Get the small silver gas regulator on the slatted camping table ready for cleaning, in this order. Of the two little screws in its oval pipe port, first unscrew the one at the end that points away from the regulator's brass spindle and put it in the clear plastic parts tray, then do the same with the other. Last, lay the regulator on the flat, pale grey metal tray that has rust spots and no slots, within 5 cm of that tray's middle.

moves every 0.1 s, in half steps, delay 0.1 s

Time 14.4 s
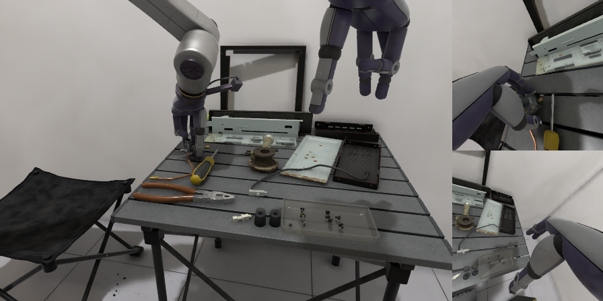C523 R538524344500600500579500561106t517488636i528615637m506616638r489531589 L479574420502600493535493407059t516487637i526411638m506411638r489469588

L500484500
L500472500
Rt500501500 L500464500
R494504503500494497500m500499500 L501452501
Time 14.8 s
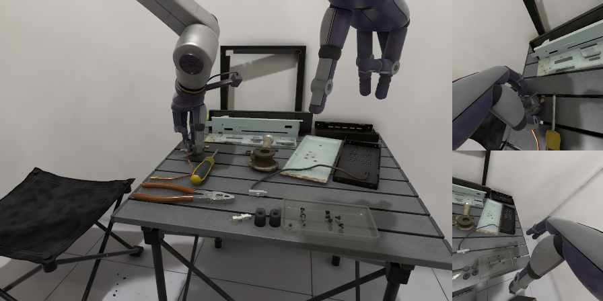C523 R538524344500600500579500561106t517488636i528615637m506616638r489531589 L479571420502600494535493407059t516487637i526411638m506411638r489469588

R485510508502486493500t500502501i500498501m500497500 L500448500
R477514516505478490500 L500454500
R471518521505472487500t500504501 L499464501500500500500
R468520524506468486500t500505501r500500499 L498480504500506494500
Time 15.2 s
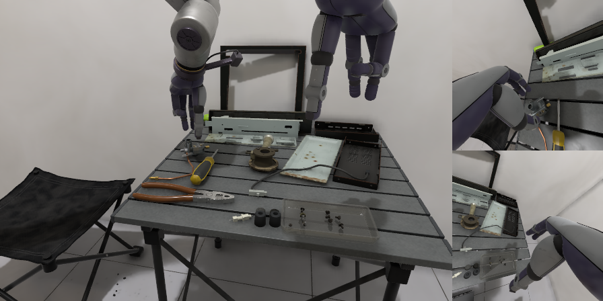C523 R535526346505600501573496568106t516489636i528613638m505613638r489531589 L479560420503600494535493407059t516487637i526411638m506411638r489469588

R466520525508466485500t500512502i500497501m500496500r500499497 L497494506502516487500
R468520524508466485500t500502500i500496500r500500499 L494500508502524482500
R466520523506468486500t500502500m500495500r500500501 L492502510502532476500
R466520523506468486500t500498499i500498499m500496500 L491502511503534473500
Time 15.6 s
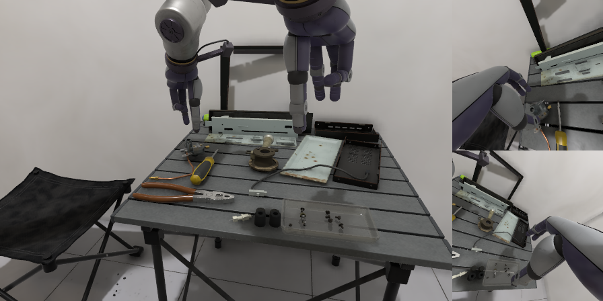C523 R528530352515599508552485584095t517498638i528610639m506610638r489530587 L479558422511599494524492403059t516487637i526411638m506411638r489469588

R466520523508468485500t500502499i500497499m500495500 L492500510503534473500
R468522521509466486500t500501500i500497500m500499500 L492500510501532475500
R468522521508466488500t500510501i500494501m500494500r500500497 L494500508502528476500
R469522523506466486500t500503500i500497500m500498500r500501500 L495500510504526478500
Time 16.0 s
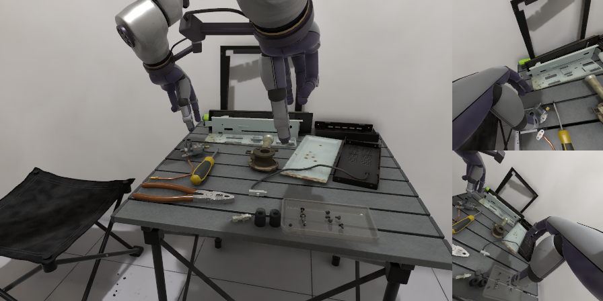C523 R521534357522596518528476593091t517498637i528606638m506605638r489530589 L478558423528596490497491400059t516487637i526411638m505411638r489469588

R469522523506468486500t500507500i500497500m500497500r500500499 L495502510504524480500
R468522521506468486500t500518500i499490501m500491500r500499497 L497502508504524480500
R468520521508466485500t500502500i500497500m500496500r500500501 L498500507502526479500
R469520523508466485500t500502500i500498500m500497500r500500501 L498500510501528480500
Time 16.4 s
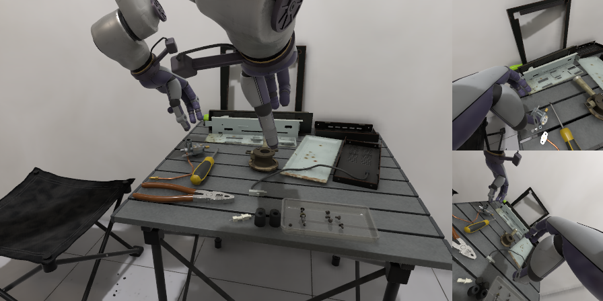C523 R515539363527592528501471596077t517507637i527601638m505601638r489530587 L477558425540591485476495403059t516487637i526411638m505411638r489469588

R469522523506466486500t500505499i500496499m500495499r500499496 L499500511499530482500
R469522523508466488500t500497499i500498499m500499500r500500501 L498502513499536484500
R469520523508466488500t500501500i500499500m500497500r500500501 L497504514498540489500t500499500
R471520521506468486500t500495500i500499500r500501504 L497504514496540493500
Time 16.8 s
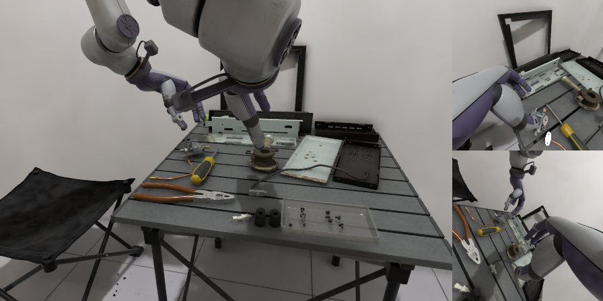C523 R508543368528587540473467591065t517514637i527595638m506595637r489530585 L476558427546585475454499411059t516487637i526411638m505411638r489469588

R471522521506468486500t500501500i500496500m500497500 L499504514496540493500i500501500m500501500
R472522523506466486500t500504500i500497500m500499500r500501500 L499504514496538493500
R469520523506466486500t500513499i500494500m500494499r500499496 L498504513496534496500t500499500
R471520521506468486500t500502500i500497500m500497500r500501500 L498504513496532496500
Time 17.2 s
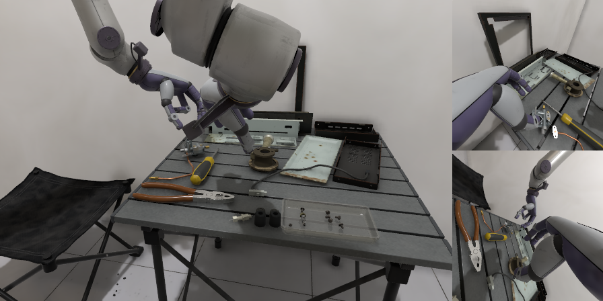C523 R501547374526583550448468579065t517511637i526593638m505593638r489531588 L476559429540582459429499429058t516486637i526411638m506411638r489469588

R471520521508468488500t500509499i499493500m500494499r500499498 L499504511497528494500
R469522523508466488500t500497500i500498500m500499501r500500502 L498504510499526496500
R472520523506466486500t500504500i500498500m500498500r500500501 L500502508499526496500t500499500m500501500
R472522523506466486500t501512498i500494499m500493499r500499497 L499502511497526497500
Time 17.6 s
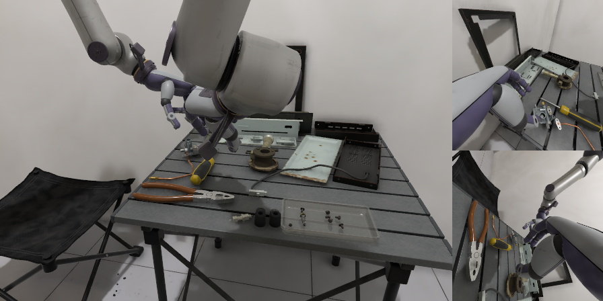C523 R494552379520577560427471562052t517519636i526587638m506588637r489530586 L475560431531581450416499446057t516485637i526412638m506412638r489469588

R472520523506468486500t500501500i500496500m500496500r500500501 L499502511497522497500
R472520523506468486500t500505500i500496500m500497500r500501500 L498502507497518497500
R472520523506468486500t499495501m500499501r500501503 L498502504497512497500
R477516519506474489500 L500502503499506499500
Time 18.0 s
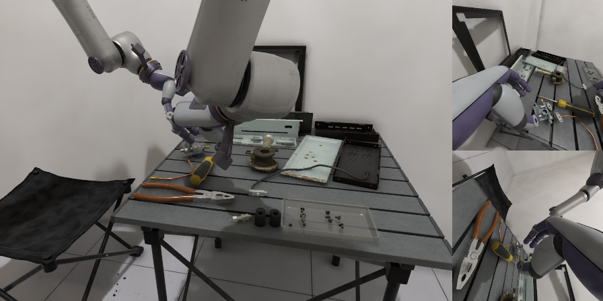C523 R488556385512572568411478540044t517523636i525583638m505584637r489530587 L474560432523579444408499462056t516485637i526412638m505412638r489469588

R485512513505482493500
R493506507502490496500t500498500
hold
hold
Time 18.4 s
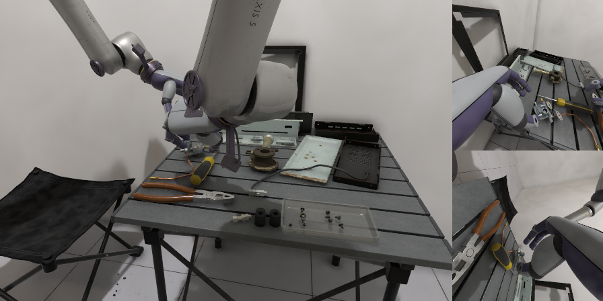C523 R484559388507570571405483525045t516521637i525583638m505583638r489531588 L474561432522579443407499464056t516485637i526412638m506412638r489469588

hold
L502508496500502500500
L503518492500504500500
L505526487500504500500
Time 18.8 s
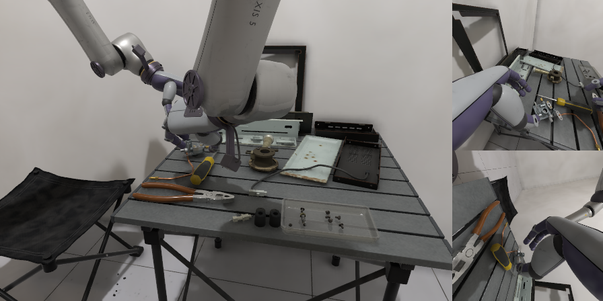C523 R484559388507570571405483525046t516520637i525583638m505583638r489531588 L475562432521579442406500465056t516485637i526412638m505412638r489469588

R500502500 L508532485500504500500
R500512500 L508532482500506500500
R499524501 L508530485
R499538501t500504500i500498500m500498500r500500499 L506524486
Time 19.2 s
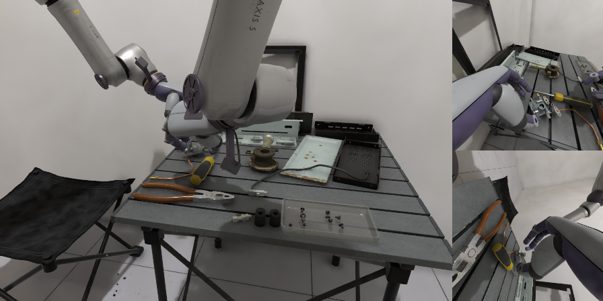C523 R484561388507570571405483525046t516520637i525583638m505583638r489531588 L476568428519579442405500469056t516485637i526412638m506412638r489469588

R497548503t500501500i500499500m500499500r500500499 L506520486499502499500
R499546501t500505500i500498500m500497500 L505518487
R500540500t500499500i500499500m500499500r500500501 L503518489
R500534500i500500501m500501500r500500501 L503512492
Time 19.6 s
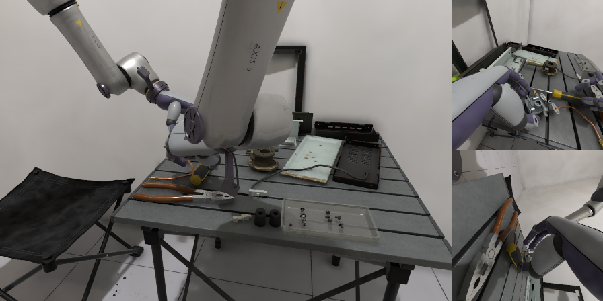C523 R483570389507570571405483525041t517523637i525581638m506580638r489531588 L477573425519578441405500470056t516485637i526412638m505412638r489469588

R499528501i500501500m500501500 L503508494
R500520500 L502504496
R500514500 Lm500499500
L500504497501500501500m500498500
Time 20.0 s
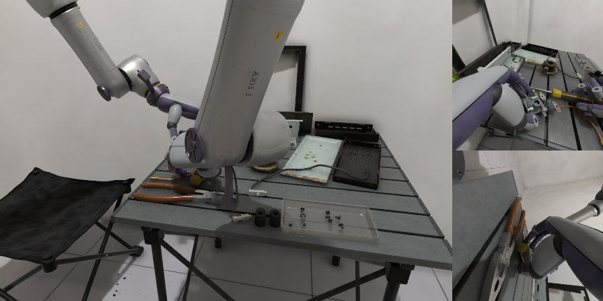C523 R483575389507570572405483525042t514523636i525582638m506581638r489531588 L478574425519579441405500469056t516485637i526412638m505413638r489469588

Rt504499501i500499500
R500506500
Rt505498501 Lm500497501
Rt506498501 Lt500498500i500503500m500500501
Lt500494499m500502500r500500499
Rt507497501 Lt501485498i499508499m500507499r500501495
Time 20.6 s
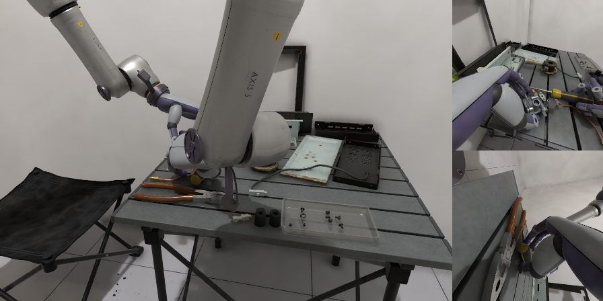C523 R483575389507569572405484525042t514523637i525582638m505581638r489531588 L478574425519579442405500469054t517484637i526413638m506414637r489469588

Lt502477495i499512498m500512497
Rt508497501 Lt500504501i500499500m500500501r500500501
Rt508496500i500498500 Lt499511502m500496502r500499504
Rt509496500 Li500495501m500498502
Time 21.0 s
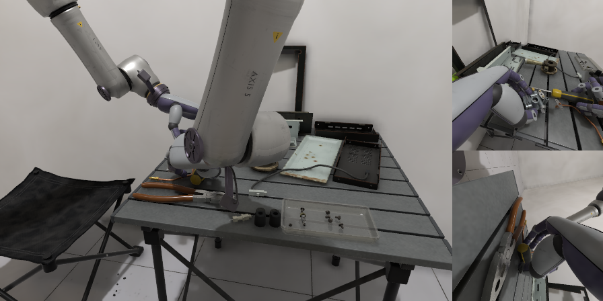C523 R483575389507569572405484525042t514523637i525582638m505581638r489531588 L478574425519579442405500469040t518475636i525419637m505418637r489470586

Lt499504501
Rt509496501 Lt500499500
Rt510496501 Lt500497500m500499501
Lt501491499i500503500m500502500r500501498
Rt511496501 Lt501484497i499507499m500506498r500502495
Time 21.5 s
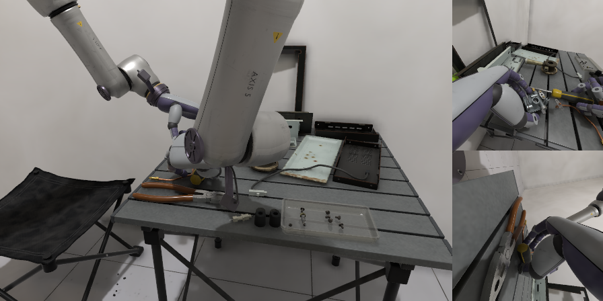C523 R483575389507569572404484525042t514522636i525581638m505581638r489531588 L478574425519579442405500469048t517481637i525416638m505418638r489469588

Lt501477495i499511498m500511497
Lt501479495i499511498m500513497r500501495
Rt511495501 Lt500484496i500507499r500501495
Rt512495501 Lt501476492i499509498m500518494r500501495
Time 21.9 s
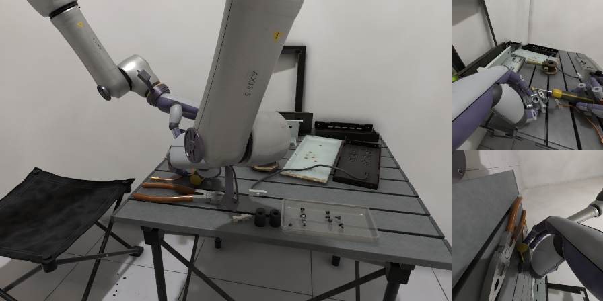C523 R483575389507569572404484525042t515523636i525581638m505581638r489531588 L478574425519579442405500469032t518470636i525425637m505419637r489471583

Lr500501495
Ri500501500 Lt500477493i499510498m500519494r500501495
Rt512494501i500501500 L499508496t499480494i499509498m500516495r500501495
Lt498484495i500507498m500514496r500500495
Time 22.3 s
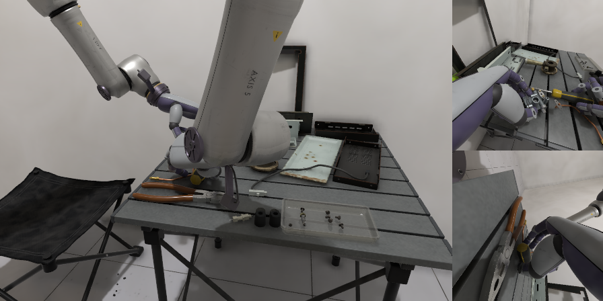C523 R483575389507569572404484525042t515523637i525581638m506581638r489531588 L478574425519579442405500469030t519469636i525425637m506420638r489472577

Rt513494501 Lt497487497i500505499m500512497r500500496
Lt497491498i500503500m500510498r500500496
Lt496492499i500502500r500500498
Rt513493501 Lt496493499i500501500m500509498
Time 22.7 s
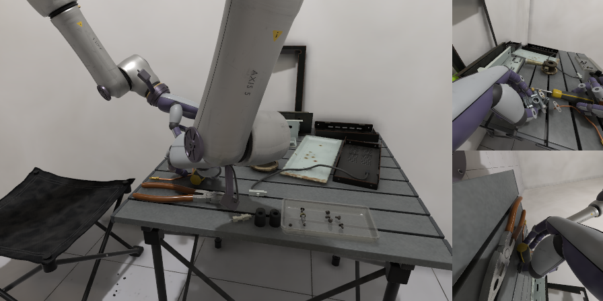C523 R483575389507569572404484525042t516523637i525581638m506581638r489531588 L478574425519579442405500469031t519470636i525426637m505420638r489473572

Lt496494499i500499500m500508498
Lt496490497i500501499m500511496r500499500
Lt497486496i500503499m500513496
Rt514492501 Lt497485496i500504499m500514496
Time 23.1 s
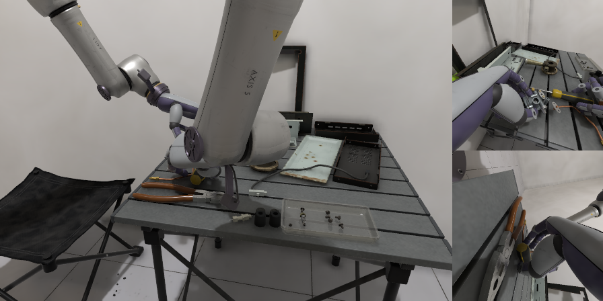C523 R483575389507569572404484525042t516523637i525581638m506581638r489531588 L478574425519579442405500469031t518471637i525426637m506420638r489472571

Lt498480494i500507499m500516495
Lt498479493m500517494
Rt514492500 Li500507498
Lt497480494
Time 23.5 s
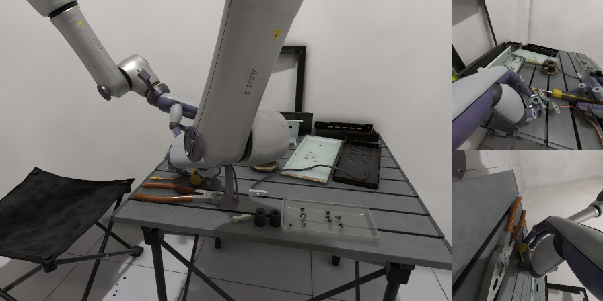C523 R483575389507569572404484525042t516523637i525581638m506581638r489531588 L478574425519579442405500469030t519470636i525426637m505421638r489472571

Rt504503500i500495500m500495500 Lt497481494m500516494r500500499
Rt501503500
Rt501504500i500498500m500495500
Rt502504500i500501500m500495500 Lt497479493m500517494
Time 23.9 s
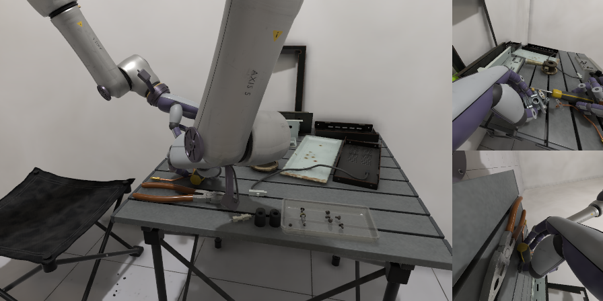C523 R483575389507569572404484525038t515524637i525579638m506578638r489531588 L478574425519579442405500469030t518470636i525426637m506421638r489472571

Rt502504500m500495500
Rt502504500m500495500
Rt502505500m500495500
Rm500495500
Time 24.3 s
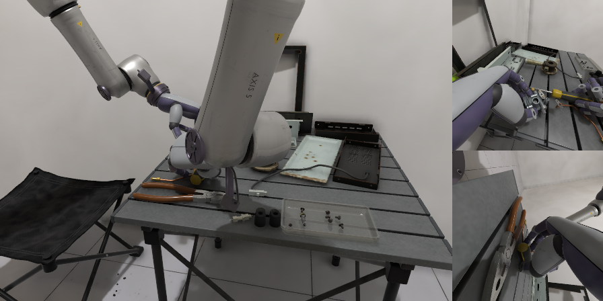C523 R483575389507569572405483525033t514526637i525579638m506572638r489531588 L478574425519579442405500469030t518470636i525426637m506421638r489472570

Rt502505500m500495500
Rt502501500m500495500
Rt503504499i500498500m500498499r500500499
Rt503509498i500495499m500496497r500499495
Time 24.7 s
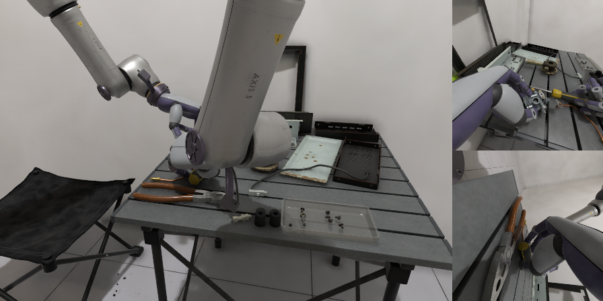C523 R483575389507569572405483525028t514529637i525579638m506567639r489531588 L478574425519579442405500469030t518470636i525426637m506421638r489472570

Rt503514497i499493499m500495497
Rt503512497m500494497r500499495 Lt496479494
Rm500492497r500499495
Rt501509498m500490496r500499495
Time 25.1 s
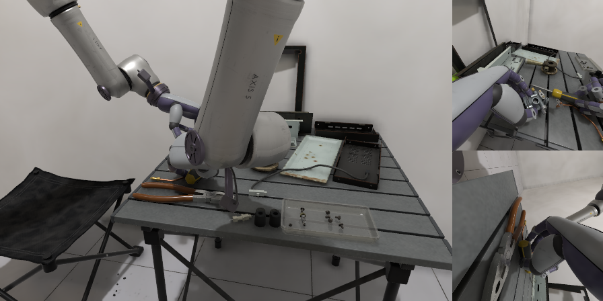C523 R483575389506569572405483525023t516533636i525577638m506569638r489530583 L478574425519579442405500469030t518470636i525426637m506421638r489472570

R503502497t500508498r500499495
R504494499r500499495
R507480499r500499495
R509464498t499507498i500499499m500492496r500499495
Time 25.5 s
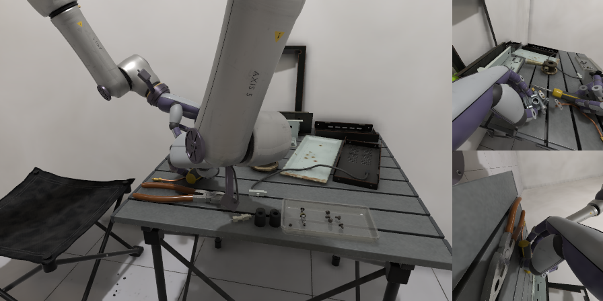C523 R483574389507570571405483525022t516533636i525574637m505569638r489528577 L478574425519579442405500469030t518470636i525426637m505421638r489472570

R509454498t499505499i500501500m500493497r500500495
R510442499t499506499r500500496
R510432499t499508498i500499500m500492497
R511426498i500497500
